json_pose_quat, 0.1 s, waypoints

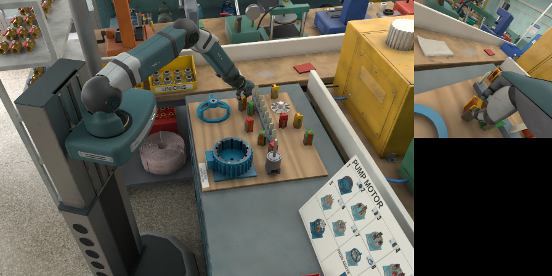R 365 620 79, -11 10 -99, 63 78 1, 9, tips 15 29 124, 16 61 125, 7 44 64. Base. Camera 603 -747 1113, -22 70 -68, 96 26 -4
{"arm": {"position": [0.365, 0.620, 0.079], "rotation": [0.068, -0.332, -0.940, -0.029], "gripper": 0.009, "thumb": [0.015, 0.029, 0.124], "index": [0.016, 0.061, 0.125], "middle": [0.007, 0.044, 0.064]}, "base": [0.000, 0.000, 0.000]}

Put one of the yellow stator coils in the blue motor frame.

{"arm": {"position": [0.365, 0.620, 0.092], "rotation": [0.071, -0.335, -0.939, -0.028], "gripper": 0.000, "thumb": [0.019, 0.063, 0.109], "index": [0.022, 0.029, 0.108], "middle": [0.007, 0.045, 0.064]}}
